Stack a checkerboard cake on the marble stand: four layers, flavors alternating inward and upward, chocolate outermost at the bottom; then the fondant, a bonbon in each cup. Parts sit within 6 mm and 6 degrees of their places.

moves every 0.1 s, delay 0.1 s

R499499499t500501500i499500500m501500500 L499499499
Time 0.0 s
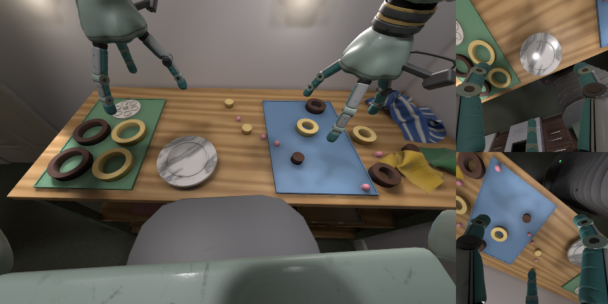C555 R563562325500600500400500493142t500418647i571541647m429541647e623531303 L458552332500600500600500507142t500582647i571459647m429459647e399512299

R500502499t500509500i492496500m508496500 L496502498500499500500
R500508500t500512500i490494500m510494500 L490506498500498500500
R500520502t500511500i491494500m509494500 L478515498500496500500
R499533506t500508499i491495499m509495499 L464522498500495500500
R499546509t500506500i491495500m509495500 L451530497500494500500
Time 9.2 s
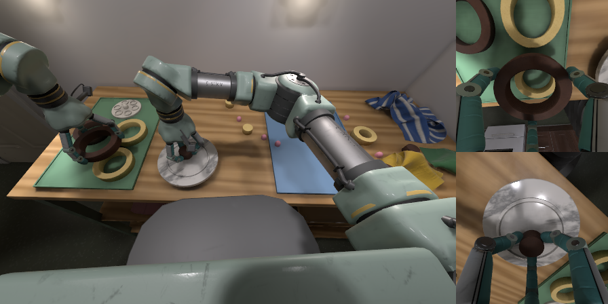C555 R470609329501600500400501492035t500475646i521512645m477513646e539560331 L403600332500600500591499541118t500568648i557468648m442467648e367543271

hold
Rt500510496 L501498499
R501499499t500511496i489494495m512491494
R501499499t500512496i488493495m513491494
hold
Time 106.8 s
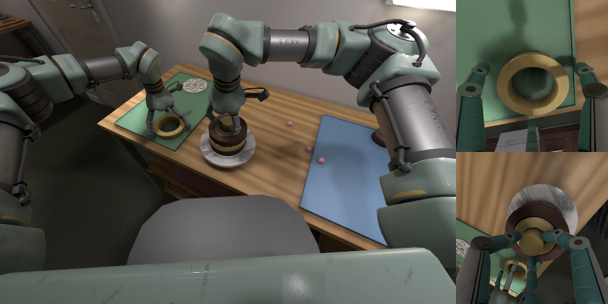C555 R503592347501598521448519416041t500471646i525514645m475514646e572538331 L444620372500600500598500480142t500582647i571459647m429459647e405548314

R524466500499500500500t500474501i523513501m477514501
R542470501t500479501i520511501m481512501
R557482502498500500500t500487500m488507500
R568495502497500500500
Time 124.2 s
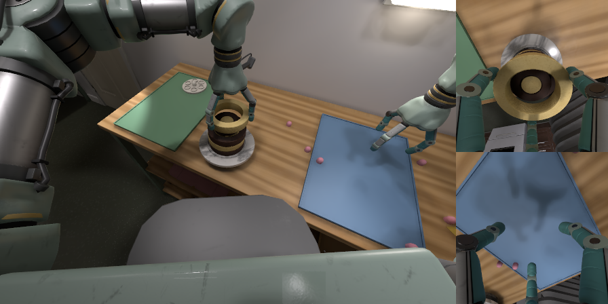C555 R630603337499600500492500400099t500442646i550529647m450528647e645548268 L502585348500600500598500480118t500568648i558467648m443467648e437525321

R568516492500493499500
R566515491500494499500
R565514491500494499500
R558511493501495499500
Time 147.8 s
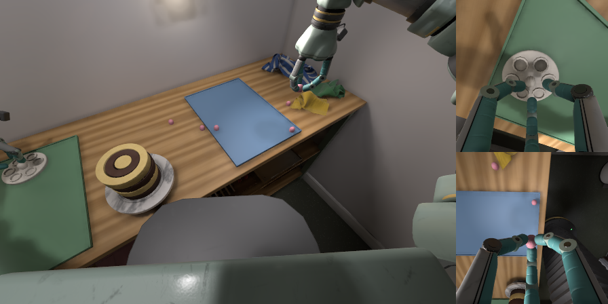C555 R557574366500600500507500400014t500484645i513507645m487507646e606529317 L330614323500600500600500506024t500526645i515492643m485491643e363547260

L499503500t500502502i508495504m492496504
L499506499t500501501
L500510499i507496503
L501513499m497498501
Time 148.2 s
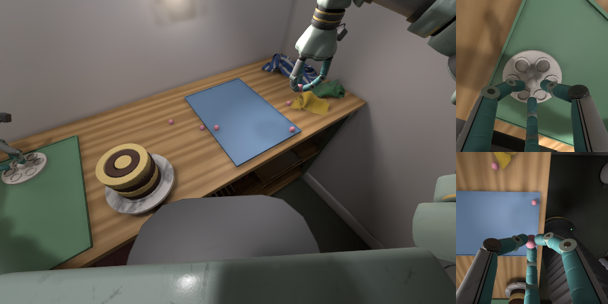C555 R557574366500600500507500400014t500484645i513507645m487507646e606529317 L329616323500600500600500506031t500525646i520488646m480489646e363547261

L501514499
L501511499
L501508499
hold
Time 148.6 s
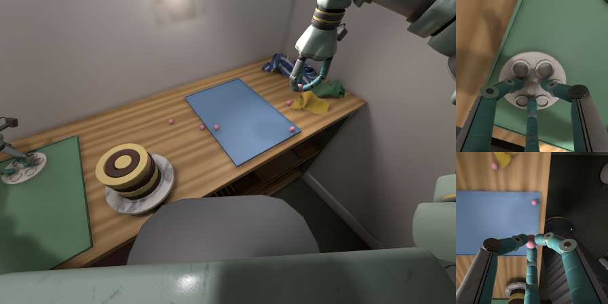C555 R557574366500600500507500400014t500484645i513507645m487507646e606529317 L329621323500600500600500506034t500525646i521488647m478488647e363549262

hold
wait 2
Lt500492500i496502500m507504500
Lt500489500m509505500
Lt500493500i495502500m505502500
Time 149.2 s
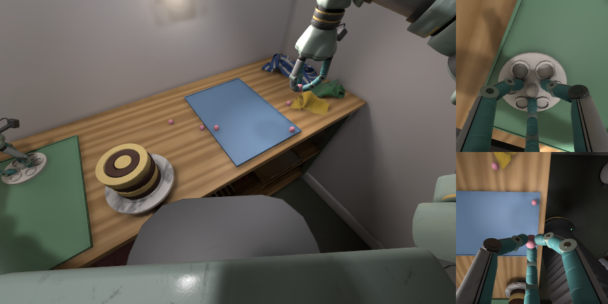C555 R557574366500600500507500400014t500484645i513507645m487507646e605529317 L329622323500600500600500506028t500521646i520489647m481489647e363550263

Ri488491493m514490491 Li495503500m505502500
Lt500502500i496503500
Lt500499499i499501499m501501499
L501496499t500489495i489506494m512507493
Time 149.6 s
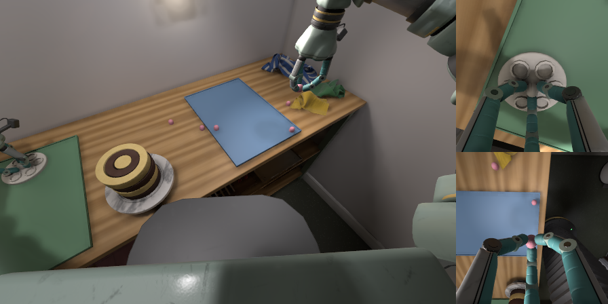C555 R557574366500600500507500400014t500484645i513506646m487507646e605529317 L329622323500600500600500506019t500518647i515491647m485492647e363550263

L501488499t500481491i479511487m521512486
L503474499t500479489i477513484m524514483
L505457498500501500500t500482490i478513485m522513485
L510443498500502500500t500483491i480513486m521513486
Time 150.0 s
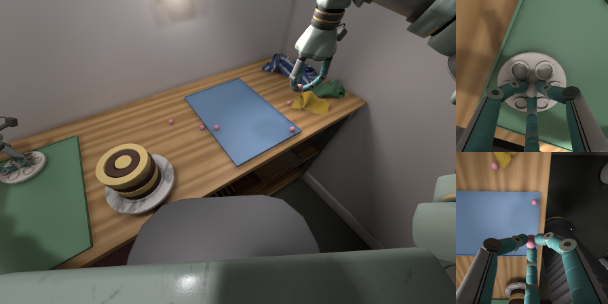C555 R557574366500600500507500400014t500484645i513506646m487507646e606529317 L329619323500600500600500506015t500515646i514492646m487492646e363549262

L516434499500503500500i481512488m520512487
L525433500500504500500t500484492
L535436501500504500500
L546446501500504500500m519512487
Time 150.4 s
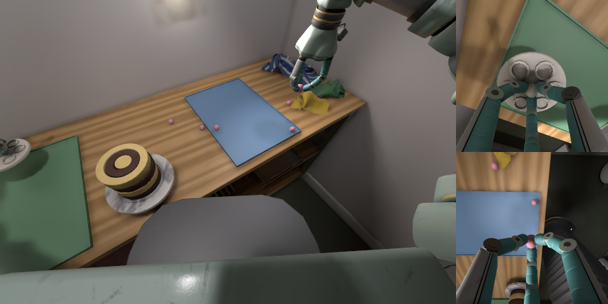C555 R557574366500600500507500400014t500484645i513506646m487507646e606529317 L333600323500600501600500503015t500515646i514492645m487492645e363542259

L557457502500503500500t500485492i482511488m519512488
L565469501499503500500
L569479501499504500500i482511489
L571487501500504500500m518511488
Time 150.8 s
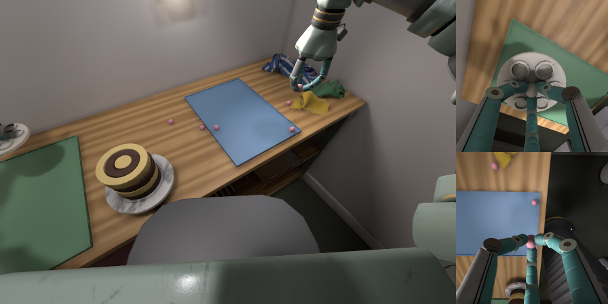C555 R557574366500600500507500400014t500484645i513506646m487507646e606529317 L349585325500600501600500499015t500516646i514492645m487492645e362537255

L573491501500504499500
L574493501500504499500e505491513
L574493501500505499500
L574494502500505499500
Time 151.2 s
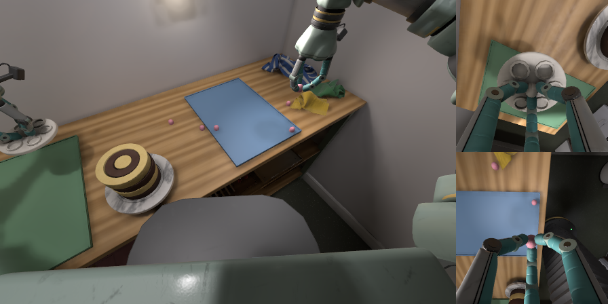C555 R557574366500600500507500400014t500484645i513506646m487507646e606529317 L376582326500600500600500494015t500516646i514492645m487492645e363535258

L574494502500505499500
L574495502500504499500
L574494502500504500500
L573494502500504500500
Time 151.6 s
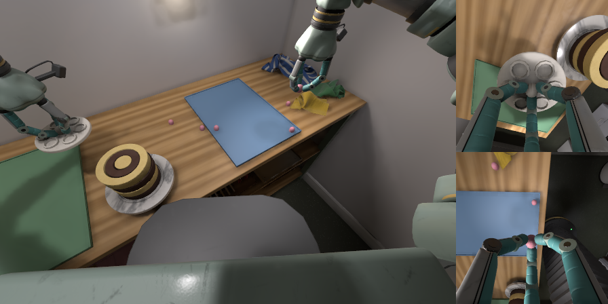C555 R557574366500600500507500400014t500484645i513506646m487507646e606529317 L399580327500600500599500489015t500516646i514492645m487492645e367532267

L573494503500505499500
L572494502500505499500
L572494502500505499500
L572494502500505499500
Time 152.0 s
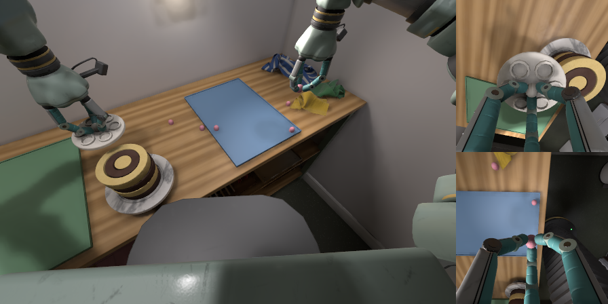C555 R557574366500600500507500400014t500484645i513506646m487507646e605529317 L423579329500600500599500483015t500516646i514492646m487492645e375527281

L572495502500504499500
L572495503500504499500
L572494502500504500500
L572494502500504500500
